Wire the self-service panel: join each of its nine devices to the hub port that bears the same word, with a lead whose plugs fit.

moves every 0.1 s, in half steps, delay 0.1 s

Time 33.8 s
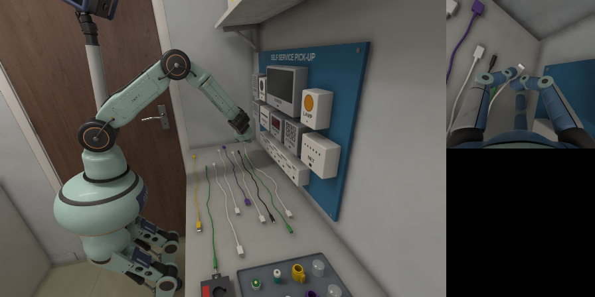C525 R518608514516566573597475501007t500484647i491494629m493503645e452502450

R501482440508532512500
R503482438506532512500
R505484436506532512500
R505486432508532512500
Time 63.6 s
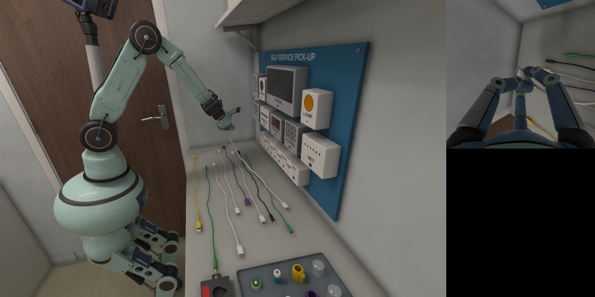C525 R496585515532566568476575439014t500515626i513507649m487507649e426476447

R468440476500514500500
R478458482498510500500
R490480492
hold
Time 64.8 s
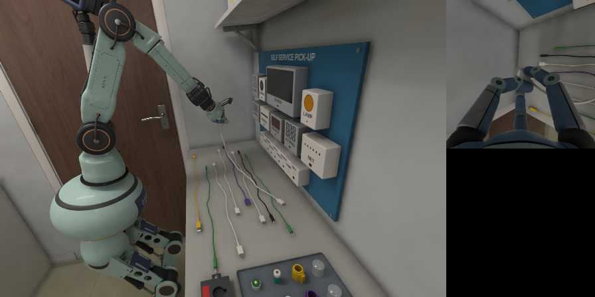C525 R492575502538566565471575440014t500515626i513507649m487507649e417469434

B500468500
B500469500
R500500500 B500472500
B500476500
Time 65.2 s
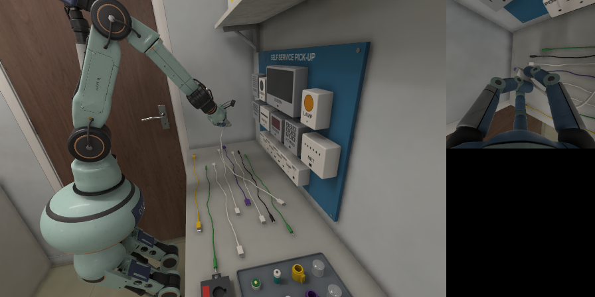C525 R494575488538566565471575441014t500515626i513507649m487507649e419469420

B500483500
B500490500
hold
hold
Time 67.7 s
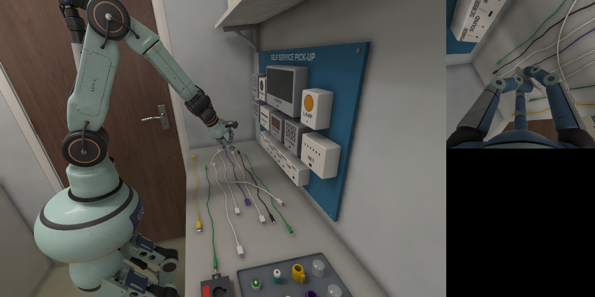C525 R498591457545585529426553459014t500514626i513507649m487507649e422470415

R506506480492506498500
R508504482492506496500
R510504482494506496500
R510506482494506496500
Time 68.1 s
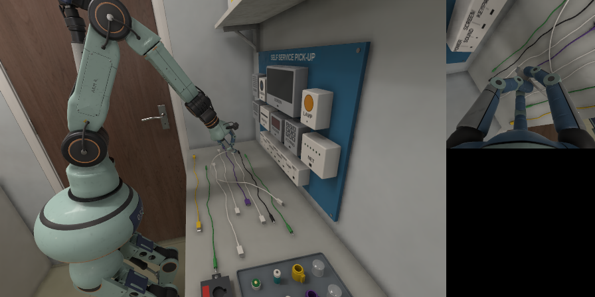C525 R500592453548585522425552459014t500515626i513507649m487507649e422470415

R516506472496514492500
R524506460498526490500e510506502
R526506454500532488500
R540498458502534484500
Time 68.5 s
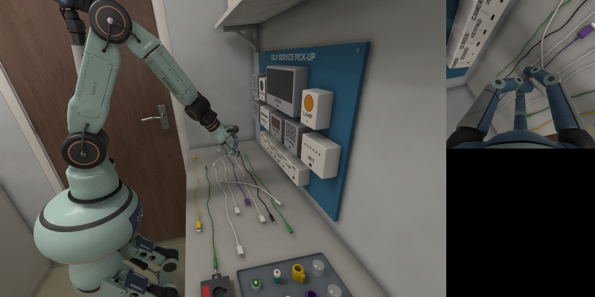C525 R505592444556582512423557471014t500515626i513507649m487507649e424471416

R538510460502532482500
R536500464504530478500
R546506472508526474500
R560514479508520472500
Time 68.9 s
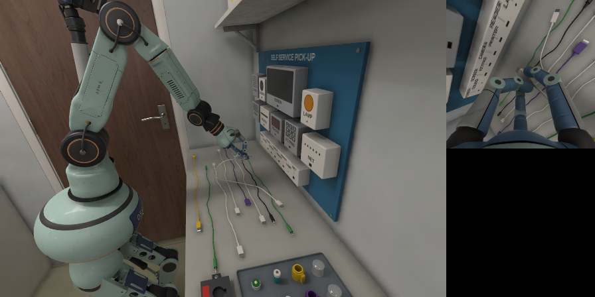C525 R515593436570572501429570491014t500514626i513507649m487507649e430475417

R574526493506514474500
R584536505506508478500
R572538509504502484500
R552534508500500490500
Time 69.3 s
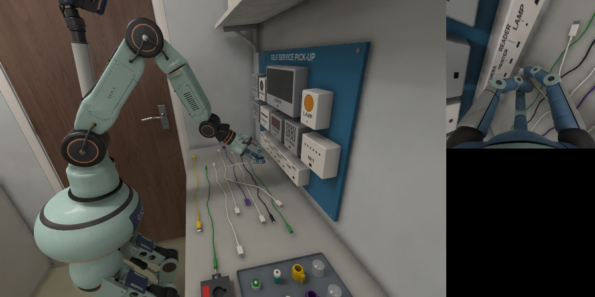C525 R532600437580560499440580498014t500515626i513507649m487507649e444486422

R526520504500500494500
hold
R502500500
hold
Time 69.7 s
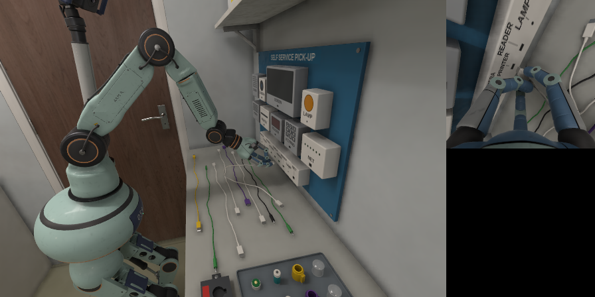C525 R535603437582558499442582499014t500515626i513507649m487507649e447489423

hold
R504500500502498504500
R508498500504496510500
R510498502506494512500
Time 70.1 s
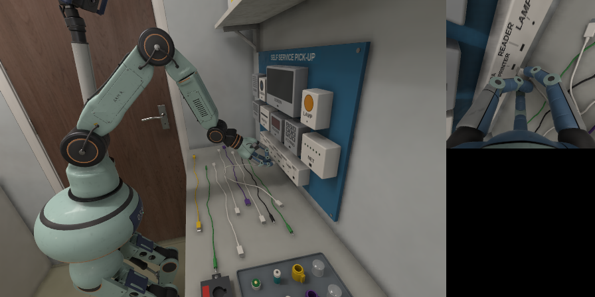C525 R536603437580561501439580499014t500515626i513507649m487507649e447489421

R510498502506492510500
R508498502506492510500
R508496500504494510500
R506498500502496508500
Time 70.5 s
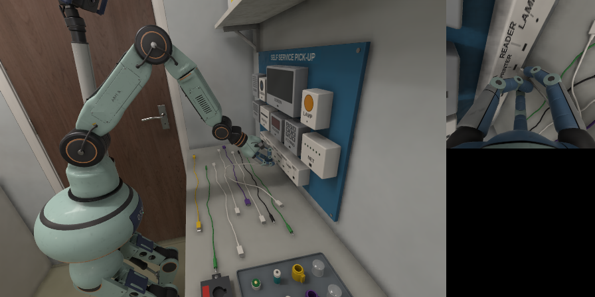C525 R538602438574566507433575499014t500514626i513507649m487507649e446488419

hold
hold
hold
R502500502
R506500502
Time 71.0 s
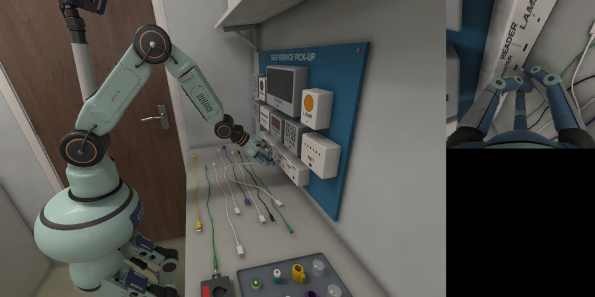C525 R539602438573568508432574498014t500515626i513507649m487507649e446488419

R506500502
R504502502
hold
R504500500
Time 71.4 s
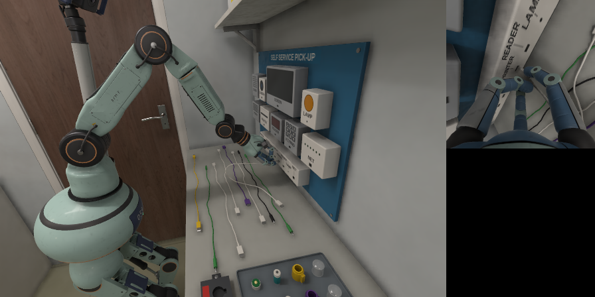C525 R539602438573568508432574498014t500515626i514507649m487508649e447488419

hold
hold
R500502500
R496502500
R496500498
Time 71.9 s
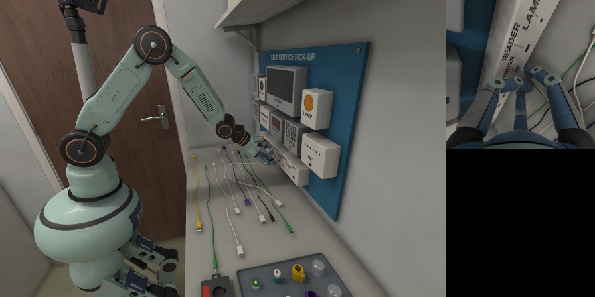C525 R539602438573568508432574498014t500515626i513507649m487508649e447488419

R498498498
R502498498
hold
R502500500
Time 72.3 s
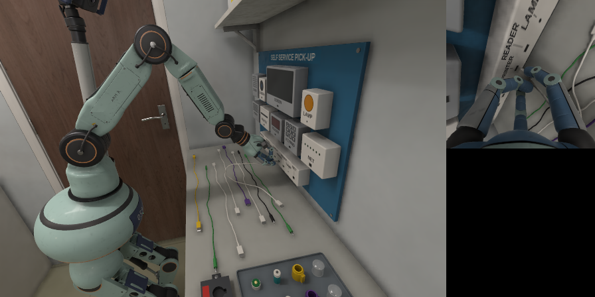C525 R539602438573568508432574498014t500514626i513507649m487508649e447488418

R504500502
R504500502
R504500500
R504500500
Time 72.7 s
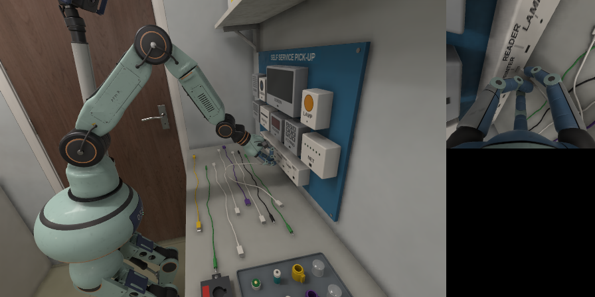C525 R540602438573568508432573498014t500515626i514508649m487508649e447488418

hold
hold
hold
R504500502
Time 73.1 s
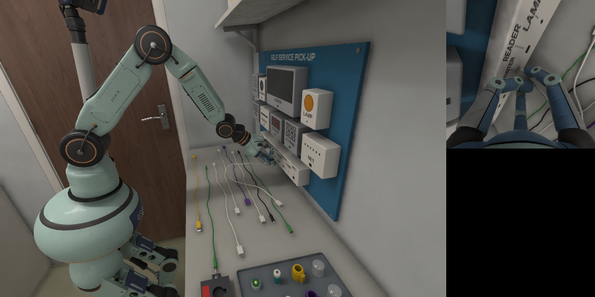C525 R540602438573568508432573498014t500515626i514508649m487508649e447488418

R506500502
R508502502
R510500500
R510500500
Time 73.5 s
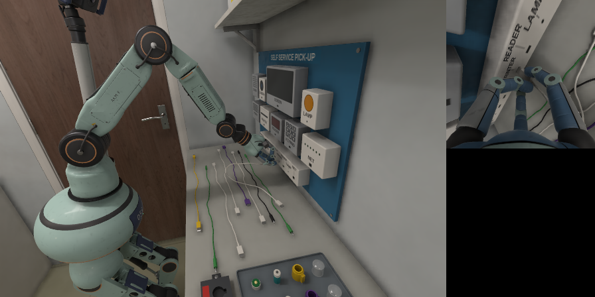C525 R540602438573568508432573498015t500514626i514509649m487509649e447488419

R510500502
R512502502
R512502502
hold
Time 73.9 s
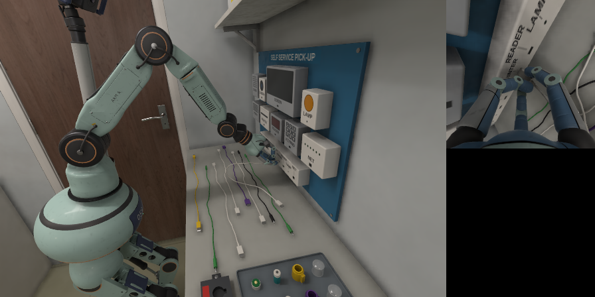C525 R542602439573568508432573498013t500515626i512508649m489510649e448489419

hold
R504500500
hold
Rt500500499i494495497m505493497
Ri488491493m511488493
Ri488492493
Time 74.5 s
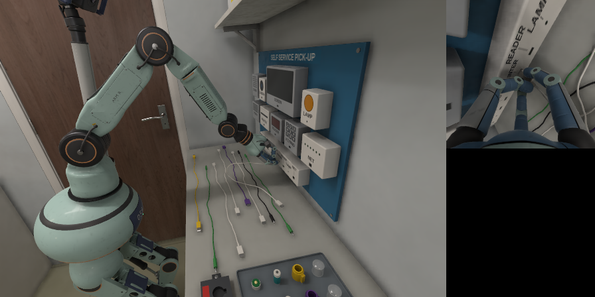C525 R542602439573568508432573498011t500515625i512505648m489506648e448489419

Rt500500499i488495494m511493494
Rt500499498i489496494m511496494
Rt500500499i489495495m510500496
Rt500500501i489495494
hold
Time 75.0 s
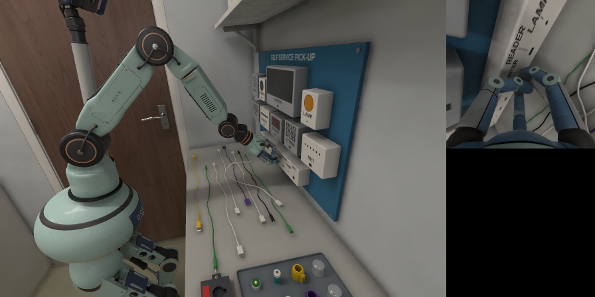C525 R542602439573568508432573498009t500514623i512503648m489503647e448489419

hold
hold
hold
Rt500500498i504503500m496503500
Ri506504499m494504499
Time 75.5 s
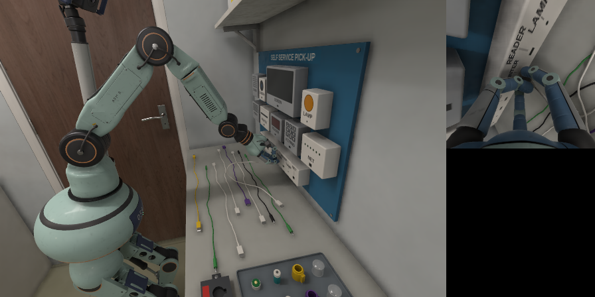C525 R542602439573568508432573498009t500514624i512502647m489503647e448489419

Rm494503499
Ri507504501m493503499
Ri503503501m495503501
Rt500500501i501503501m498503501
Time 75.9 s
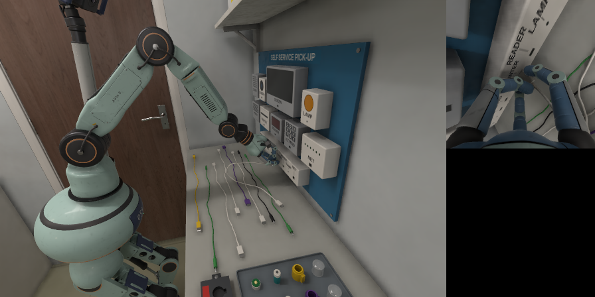C525 R542602439573568508432574498019t500514622i518507647m482507646e448489419

Ri499503500
Rt500500501m501502500
Rt500500501
Rt500500502
hold
Rt500499502
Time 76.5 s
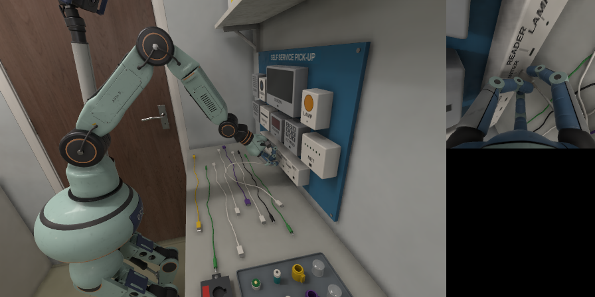C525 R542602439573568508432574498021t500514625i518510647m482510647e448489419

Rt500500501
R496502500t500500498
R492504500
R490506500
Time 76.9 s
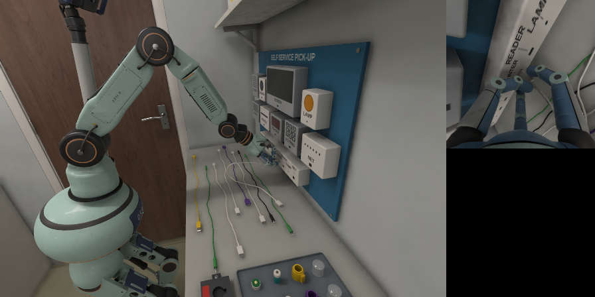C525 R542602439573568508432574498021t500514625i518510647m482510647e448489419

R490506500t500500499
R494504500t500500499
R498502500
hold
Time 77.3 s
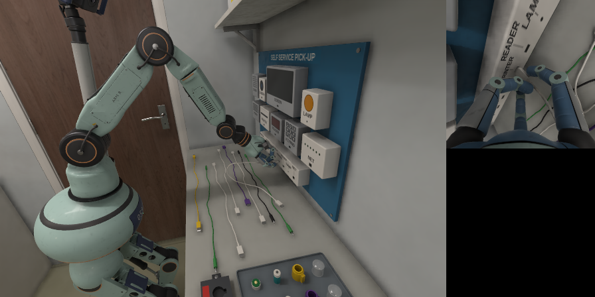C525 R540603439573568508432574498021t500514623i518510647m482510647e448489419

hold
Rt500500501i493497501m507496501
Rm506497501
Ri494497501m506497501
Rt500500502i493496500m508495499
